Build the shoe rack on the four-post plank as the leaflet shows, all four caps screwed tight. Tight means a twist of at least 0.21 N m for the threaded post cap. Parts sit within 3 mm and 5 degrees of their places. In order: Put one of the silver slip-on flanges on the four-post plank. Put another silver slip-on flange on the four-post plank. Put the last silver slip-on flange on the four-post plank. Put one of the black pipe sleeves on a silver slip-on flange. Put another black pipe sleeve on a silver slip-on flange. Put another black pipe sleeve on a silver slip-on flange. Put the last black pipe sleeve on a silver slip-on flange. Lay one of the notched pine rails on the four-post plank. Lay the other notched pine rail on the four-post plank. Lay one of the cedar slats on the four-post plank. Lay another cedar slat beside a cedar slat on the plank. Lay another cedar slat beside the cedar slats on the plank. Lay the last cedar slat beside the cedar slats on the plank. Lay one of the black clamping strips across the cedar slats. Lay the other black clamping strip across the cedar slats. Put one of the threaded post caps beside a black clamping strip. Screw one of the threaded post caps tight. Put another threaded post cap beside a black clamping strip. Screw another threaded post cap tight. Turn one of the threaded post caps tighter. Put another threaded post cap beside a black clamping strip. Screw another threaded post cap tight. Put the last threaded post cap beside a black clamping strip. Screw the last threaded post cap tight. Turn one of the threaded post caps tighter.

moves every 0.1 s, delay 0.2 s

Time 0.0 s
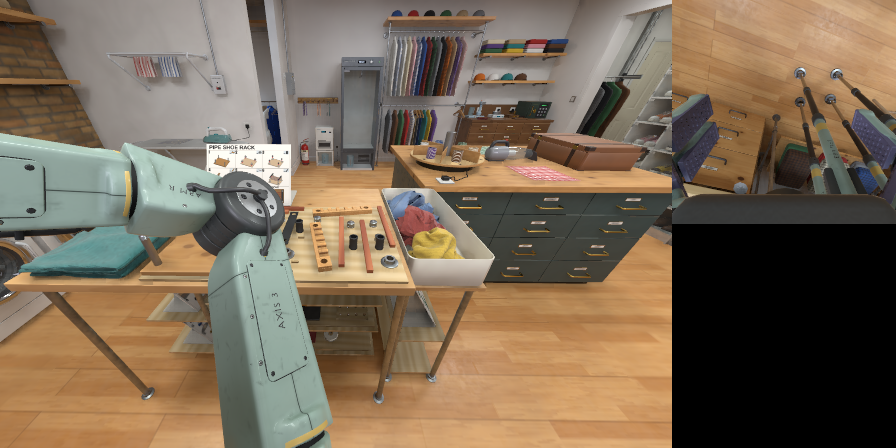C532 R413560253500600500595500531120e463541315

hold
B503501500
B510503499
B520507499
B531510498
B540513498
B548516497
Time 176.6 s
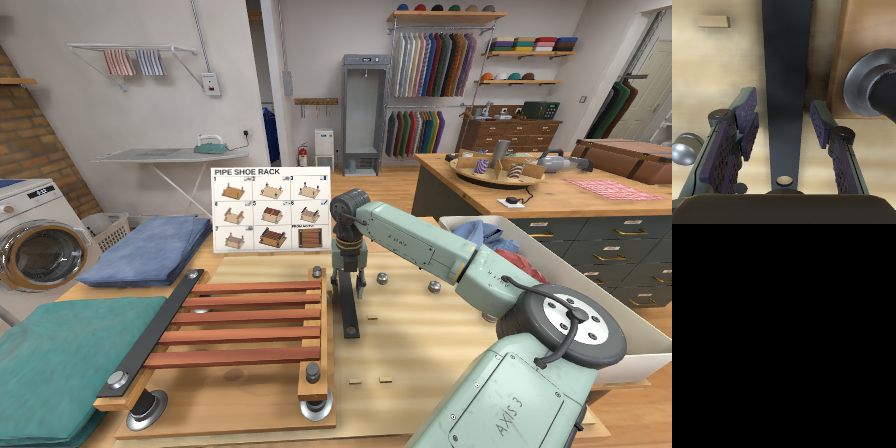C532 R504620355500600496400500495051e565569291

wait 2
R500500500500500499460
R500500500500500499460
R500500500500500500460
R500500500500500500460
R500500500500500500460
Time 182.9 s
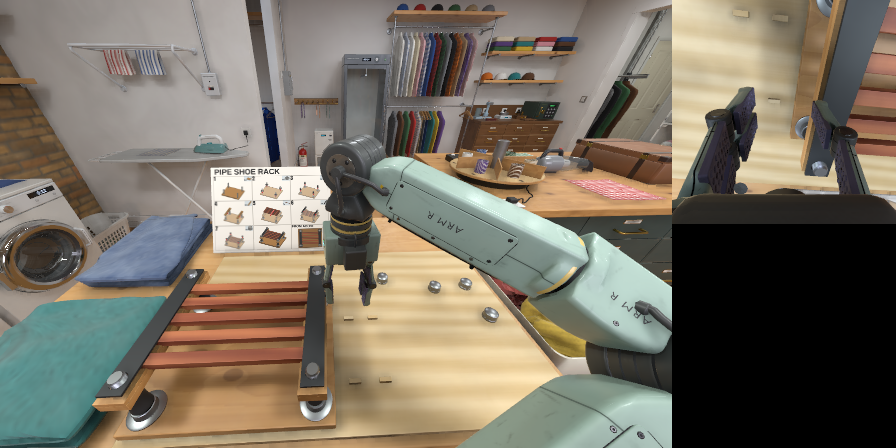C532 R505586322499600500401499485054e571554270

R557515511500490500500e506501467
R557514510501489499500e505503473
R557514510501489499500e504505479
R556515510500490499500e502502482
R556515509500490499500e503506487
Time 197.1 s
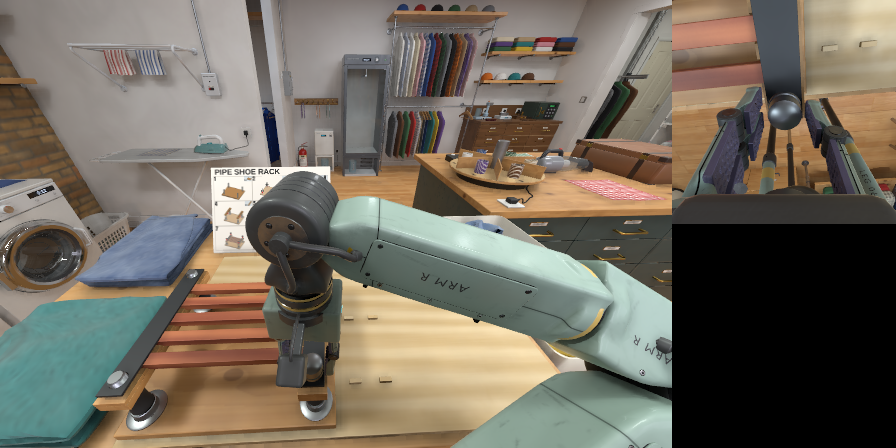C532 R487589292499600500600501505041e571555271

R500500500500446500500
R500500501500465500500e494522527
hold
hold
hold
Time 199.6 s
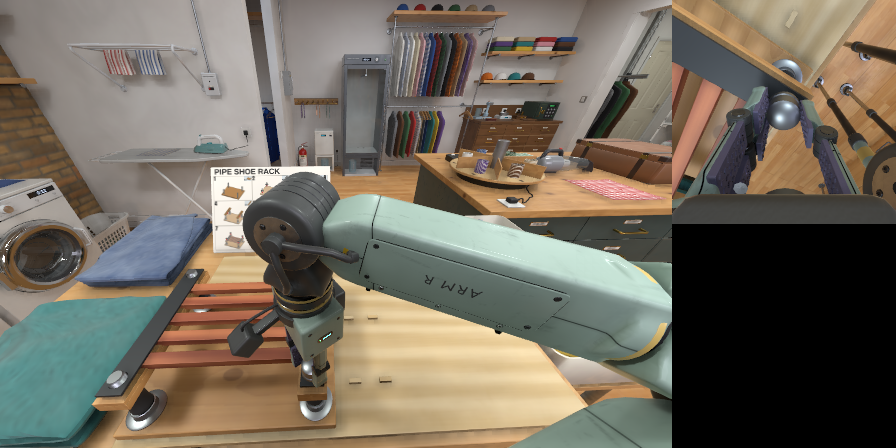C532 R488589292500600500548500412030e570547261

R499500500500557500500e500500502
R499500500500557501500e499501502
R499500500500557500500e501502503
R499500501500558500500e500502504
R499500501501557500500e500502503
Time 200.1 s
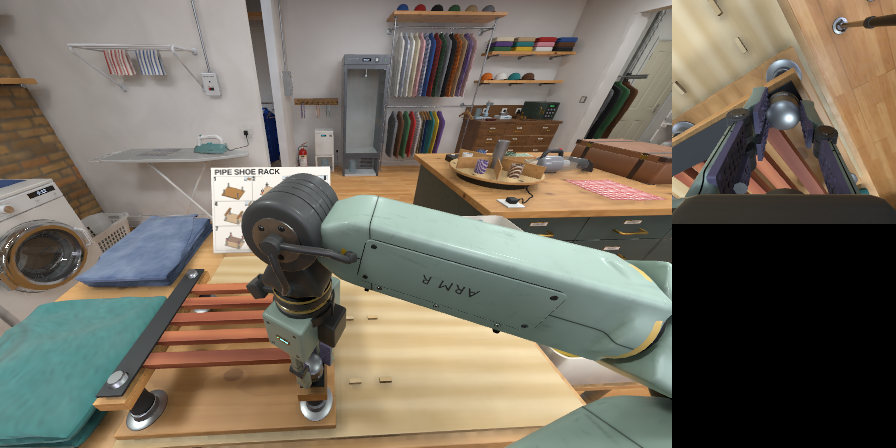C532 R487589291500600500444500417030e570547261

R499500501501558500500e500500501
R500500501500557500500e500500501
R500500501500559500500e500501502
R500500501500558500500e499501502
R500500501500558500500e499501502
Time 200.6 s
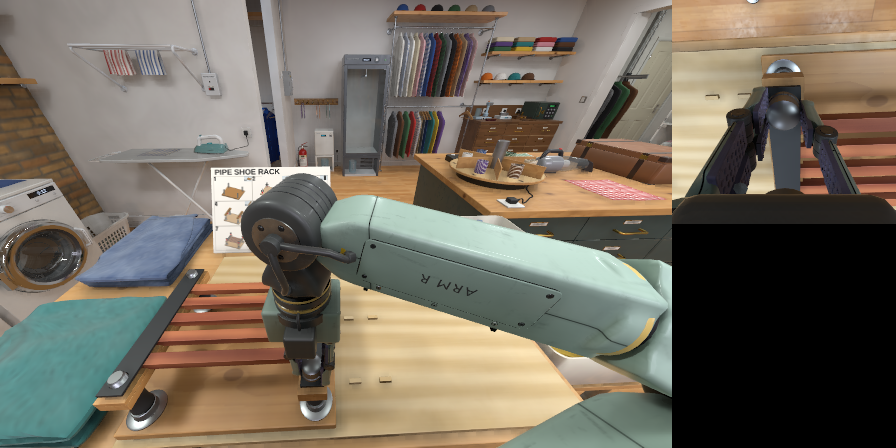C532 R487589292500600500401500512030e570547262

R500500501500557500500e500502503
R500500501500558500500e500500500
R500500501500555499500e500497498
R500500501500534499500
R500500500500512500500
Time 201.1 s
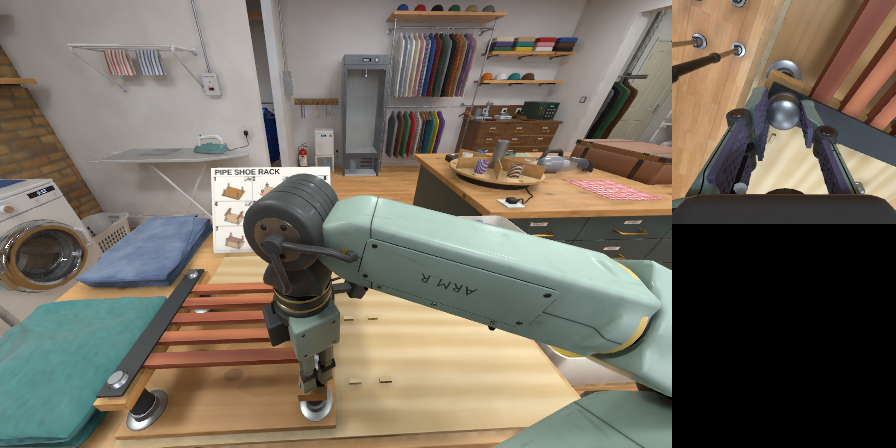C532 R487589292500600500464500593030e571548263

hold
hold
R500500500500499500514
R500500500500499500511
hold
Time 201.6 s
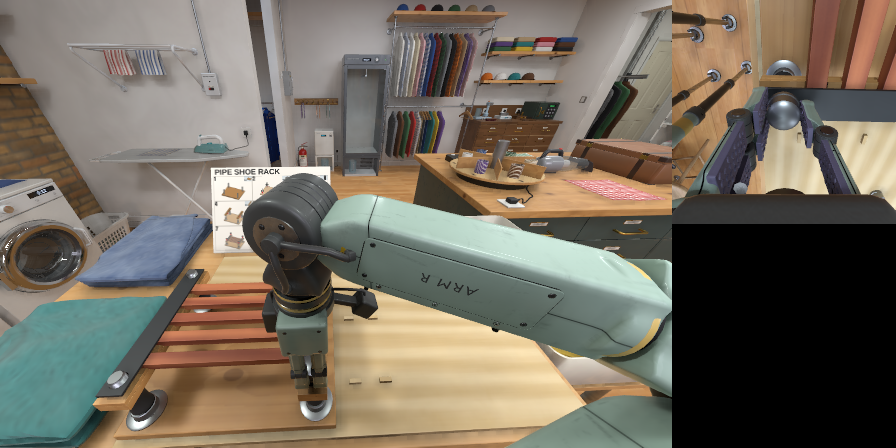C532 R487589292500600500494500600030e570546261

hold
R500500500500496500500
R500500500500476500500
R500500500500455500500e503521525
R500500501500444500500e501520524
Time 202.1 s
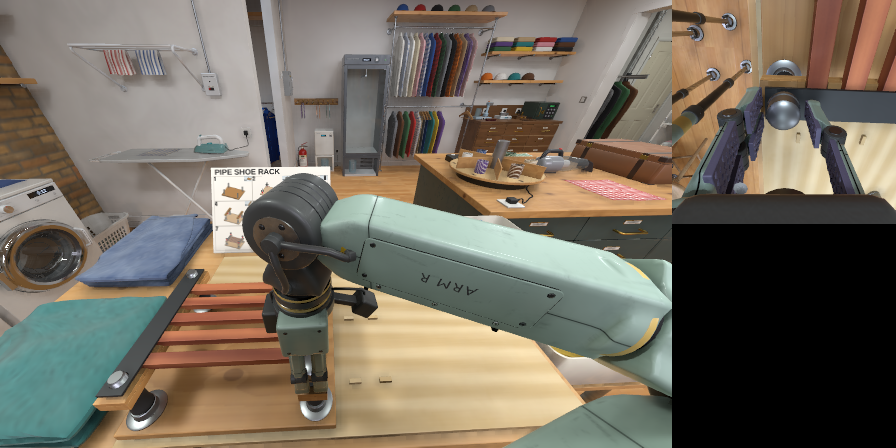C532 R487589292500600500491500600041e570547262

R500500500500443500500e500512514
R500500500500444500500e500503504
R500500500500443500500e500499500
R500500500500441500500e501499498
R501500500500442500500e500499497
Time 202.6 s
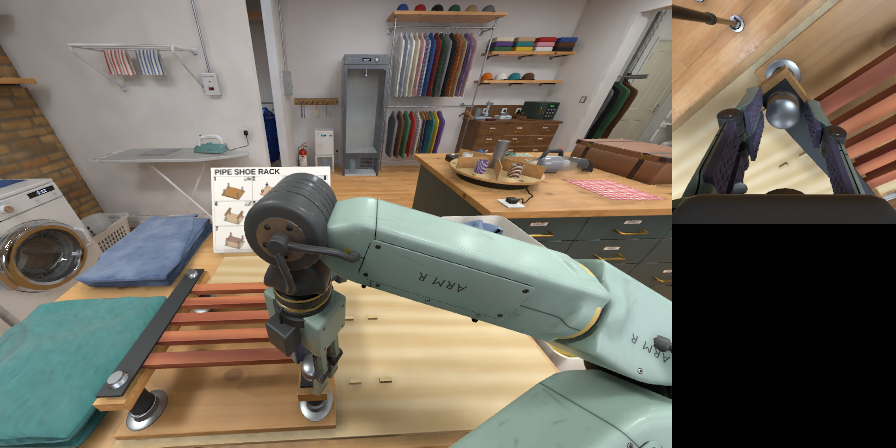C532 R487589292500600500413500549041e571555271

R501500500500444500500e500503502
R500500500500442500500e500503503
R500500500500442500500e500500500
R500500499500443500500e501499498
R500500499500443500500e501500499
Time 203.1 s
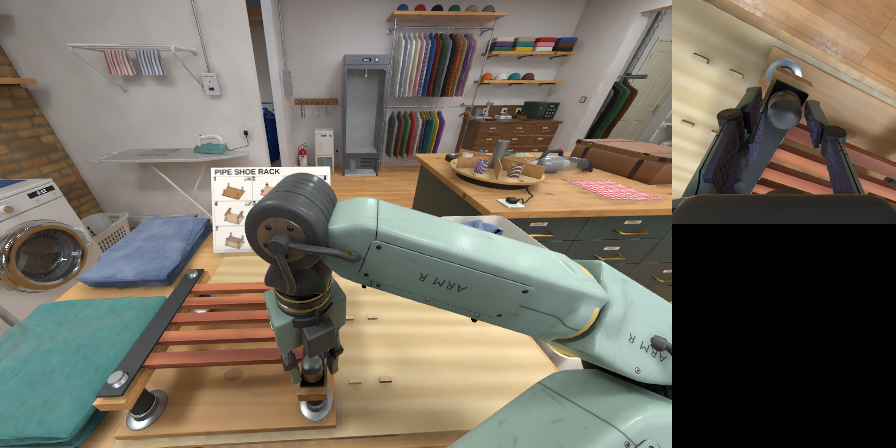C532 R487589292500600500417500444041e571556271

R500500500500442500500e501500499
R500500501500442500500e501500499
R499500500500442500500e500498498
R499500500500442500500e501498497
R500500500500443500500e501499497
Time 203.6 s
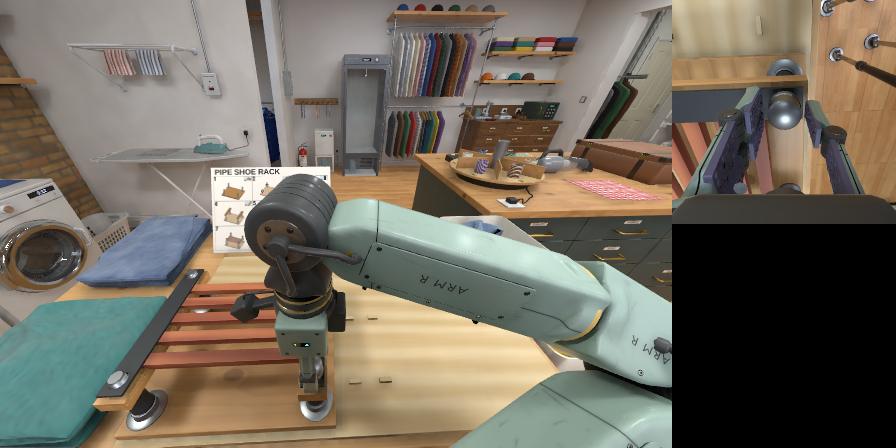C532 R488589292500600500510500401041e571555271

R501500501500443500500e501500498
R501500500500442500500e501501499
R500500500500443500500e500504504
R500500500500442500500e499503504
R500499500500442500500e500501502
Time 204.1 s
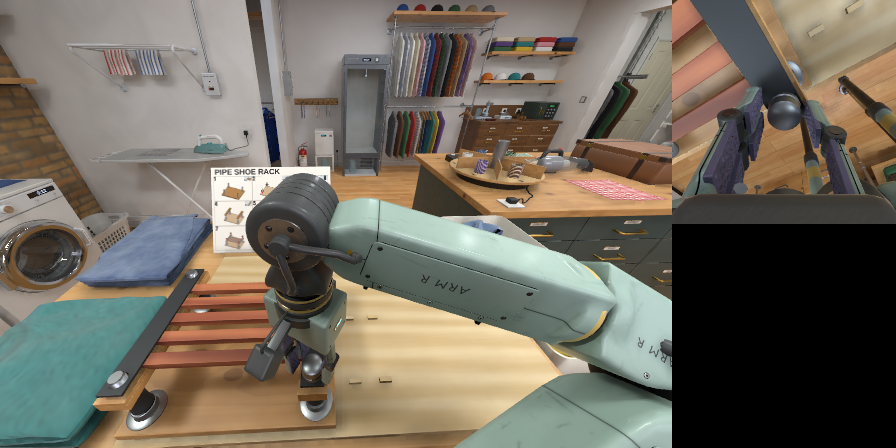C532 R488589292500600500593500463041e571555270

R500499500500443500500e499501503
R500500500500442500500e499505507
R500501500500446500500e496515519
R500500500500466500500
R500500500500487499500
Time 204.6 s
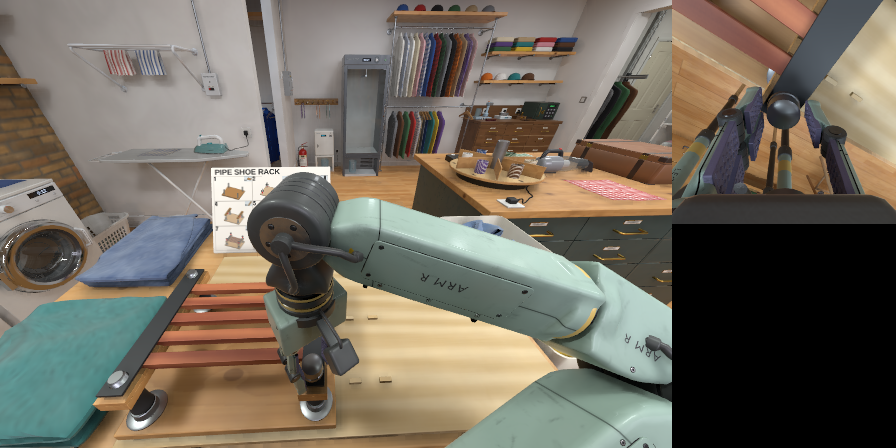C532 R488589292499600500577501564041e571557273

R500500500500498499500
hold
R500500500500501500460
hold
hold
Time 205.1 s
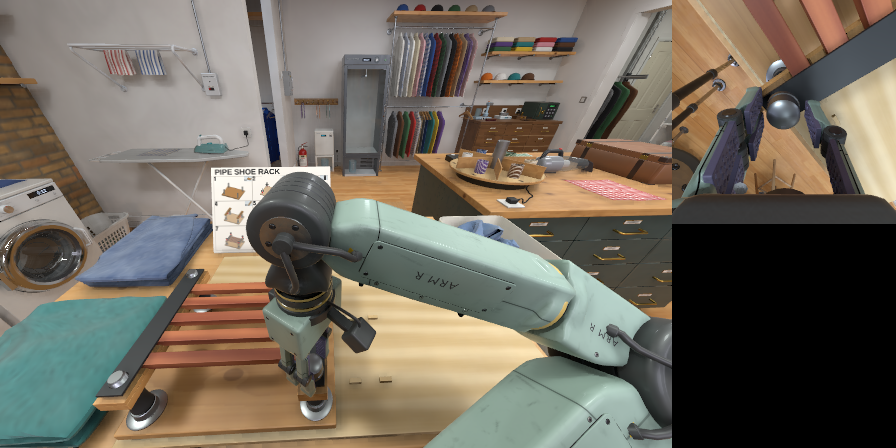C532 R488589292500600500553500585041e570561278

hold
hold
hold
R500500500500504500500
R500500500500524500500e504483479
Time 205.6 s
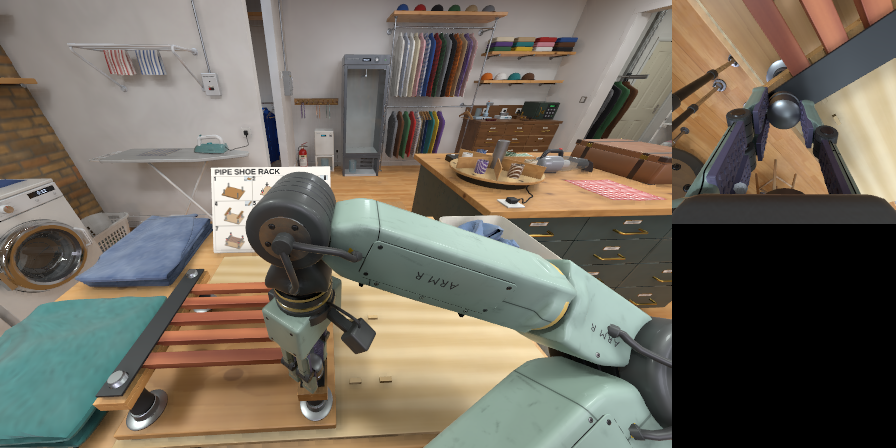C532 R487589292500600500554500584030e570561278

R500500500500546500500e504467460
R500501500500556500500
R500501500500558500500e499478472
R500501500500559500500e499493491
R500501500500558500500e500501500
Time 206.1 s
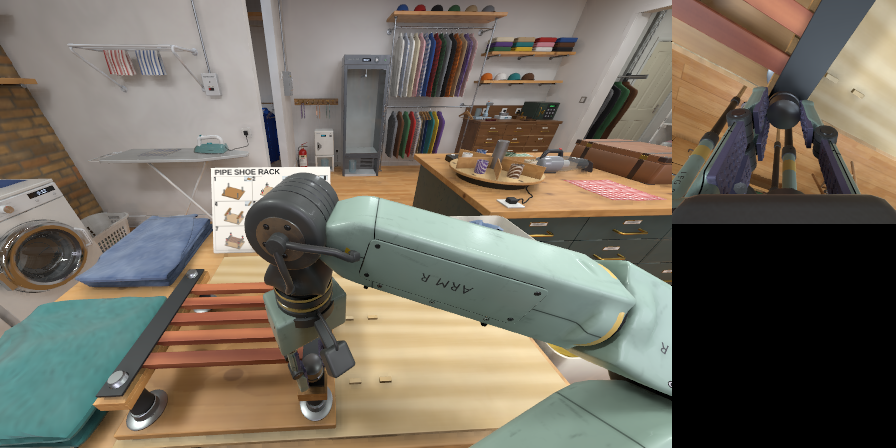C532 R487589292500600500591500542029e571550265

R499501500500557500500e500501501
R499501500500557500500e500499499
R499501499500557500500e500496496
R499501499500558500500e500497496
R499501499500558500500e500499499
